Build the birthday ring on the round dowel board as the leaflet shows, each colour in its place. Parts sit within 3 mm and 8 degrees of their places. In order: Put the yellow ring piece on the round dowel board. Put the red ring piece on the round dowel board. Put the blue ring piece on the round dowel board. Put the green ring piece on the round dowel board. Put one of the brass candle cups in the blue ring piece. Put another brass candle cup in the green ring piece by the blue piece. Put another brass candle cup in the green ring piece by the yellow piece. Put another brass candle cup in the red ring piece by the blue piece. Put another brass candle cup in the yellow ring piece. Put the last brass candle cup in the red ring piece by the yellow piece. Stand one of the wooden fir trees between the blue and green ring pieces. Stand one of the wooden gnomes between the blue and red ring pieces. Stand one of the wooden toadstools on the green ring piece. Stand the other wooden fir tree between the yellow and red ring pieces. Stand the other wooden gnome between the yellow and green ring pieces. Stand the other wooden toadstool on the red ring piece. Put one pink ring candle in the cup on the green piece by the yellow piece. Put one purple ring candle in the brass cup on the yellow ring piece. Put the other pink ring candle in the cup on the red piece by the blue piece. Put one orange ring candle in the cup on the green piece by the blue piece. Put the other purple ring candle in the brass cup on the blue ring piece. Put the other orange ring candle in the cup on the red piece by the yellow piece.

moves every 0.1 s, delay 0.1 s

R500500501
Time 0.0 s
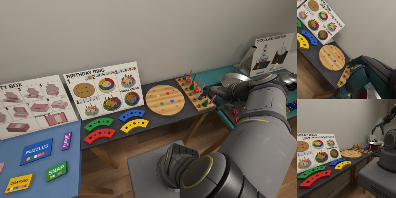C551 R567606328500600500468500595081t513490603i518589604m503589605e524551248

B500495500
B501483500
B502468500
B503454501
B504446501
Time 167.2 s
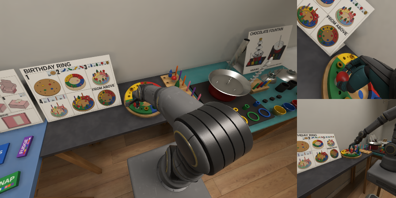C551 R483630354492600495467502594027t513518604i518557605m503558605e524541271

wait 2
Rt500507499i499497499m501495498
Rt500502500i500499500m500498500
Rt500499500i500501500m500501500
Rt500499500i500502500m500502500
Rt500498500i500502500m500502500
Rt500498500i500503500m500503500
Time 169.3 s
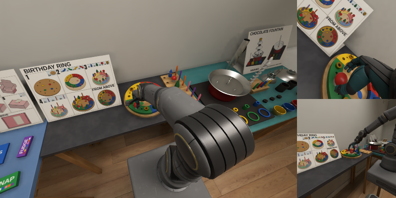C551 R483627353491600495467502594048t513509604i517569605m504570606e524541269

R526482521500511498500t500501500
R539488531500515498500
R547493538500519498500i500499500m500499500
R551495541500521498500
R553496542501522497500
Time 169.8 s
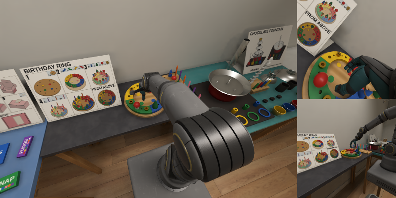C551 R492620361493600496480502598048t513509604i517569605m504570606e523541270

R553496541501522497500
R553496541501522497500
R553496541501522497500
R554495542501522497500t500501500
R553495543501522497500
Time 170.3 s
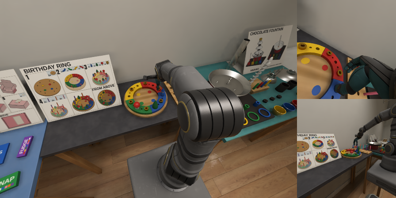C551 R516618380496600498515502599047t513510604i517569605m504569606e527541283

R553496544501522497500
R550500541501520497500
R546505536501516497500
R541514527501511498500
R537523519e516513523
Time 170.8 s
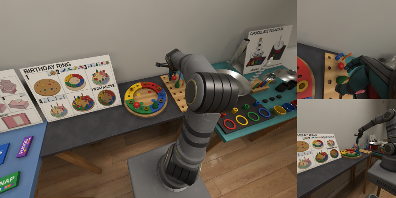C551 R538617397499600499544501590046t513510604i517569605m504569606e534546299

R527531511
R517535506
R507537502
R503537501
R501532500
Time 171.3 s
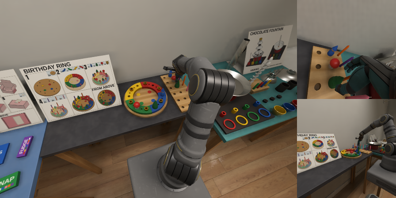C551 R549628403500600500548500588046t513510604i517569605m504569606e539550307

R501524500
R501518500
R500513500
R500508500
R500503500
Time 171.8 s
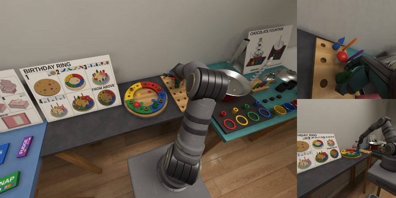C551 R550640403500600500548500588046t513510604i517569605m504569606e539553311

hold
Rt500503500i500497500m500497500
Rt500505500i500495500m500495500
Rt500505500i500495500m500495500
Rt500504500i500495500m500494500
Rt500504500i500495500m500494500
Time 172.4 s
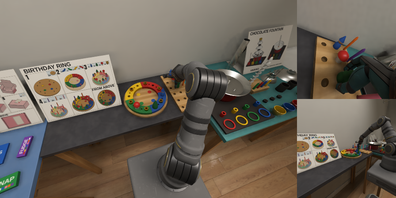C551 R550641402500600500548500588038t513514604i517565605m504565606e539553311

Rt500504500i500494500m500494500
Rt500504500i500494500m500494500
Rt500499500i500496500m500499500
Rt500505499i500497499m500498499
Rt501512497i500495498m500497498
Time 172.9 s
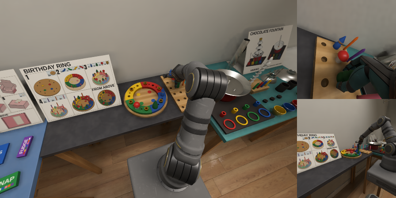C551 R550641402500600500548500588030t513516605i517558606m504558606e539553311

Rt501516497i500493498m500496498
hold
Ri500491498m500495498
hold
hold
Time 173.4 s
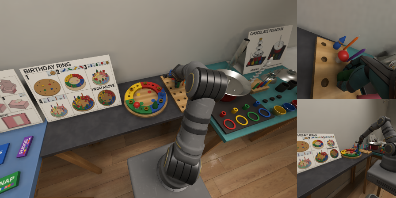C551 R550641402500600500548500588028t513518604i518558605m504559605e539553311

R500497500
R500493500
R500489500
R500487500
R500483500
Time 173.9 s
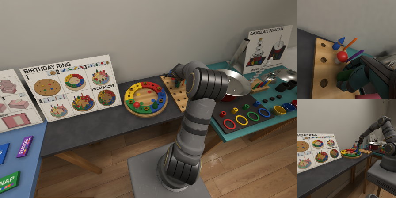C551 R550640402500600500548500588028t513518604i518558605m504558605e539552310

R498480500
R492478498
R483479496
R473482492499499500500
R464485490499497500500
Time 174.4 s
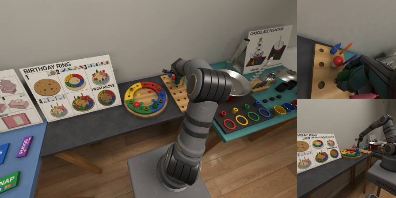C551 R547631402500600501548500588027t513518604i518558605m503558605e538550307

R456489491500491500500
R453493494500485500500
R452497496500481500500
R453499498499479500500
R453500499500479500500e501501502
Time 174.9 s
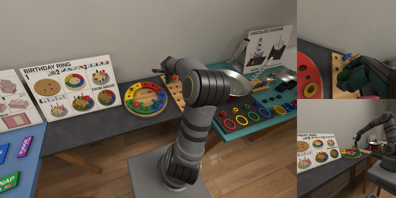C551 R530627399500600500535500594027t513518604i518558605m503558605e533547303

R454501501500478500500
R454501502500478501500
R454500502500478501500
R453500502500478501500
R453501501500478500500
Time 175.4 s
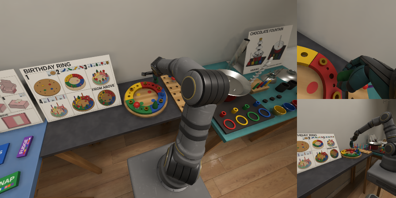C551 R509627399500600500503500600027t513518604i518558605m503558605e534548304

R454501501500479500500
R455500500500479500500
R458500500500481501500
R463502499499483501500
R472506500499487501500
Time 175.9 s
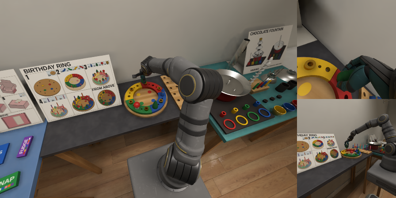C551 R492627399501600500475500597027t513518604i518558605m503558605e534551310

R480509500500490500500
R489511500
R494510499
R498507500
R499503500500500501500
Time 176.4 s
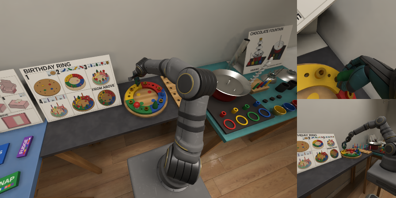C551 R481631398501600500459501591027t513518604i518558605m503558605e533555314

R500501500
hold
hold
R500500500500500502500
R500501500500500504500
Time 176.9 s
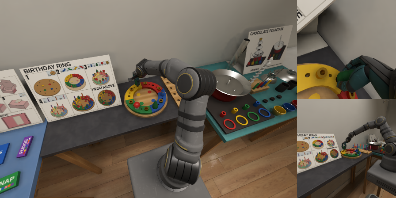C551 R481632398500600500459500591027t513518604i518558605m503558605e533555315

R500502500
R500503500t501514497i498491498m501496500
R500504500500500501500
R500505500
R501506500
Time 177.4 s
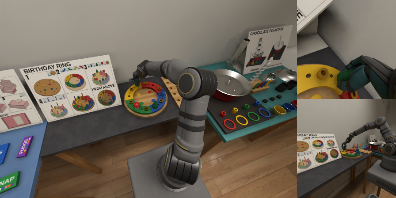C551 R481633398496600500459499591028t513518604i517558605m504559606e534555315

R500507500
R500508500
R500507500
R500505500
hold
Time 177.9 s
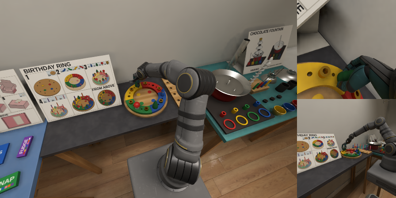C551 R481636398496600500459499591028t513518604i517558605m504559606e534556316

hold
hold
Rt501507499i500496499m500497499
Rt500499500i500499500m500499500
Ri500501500m500501500
Rt500499500i500502500m500502500
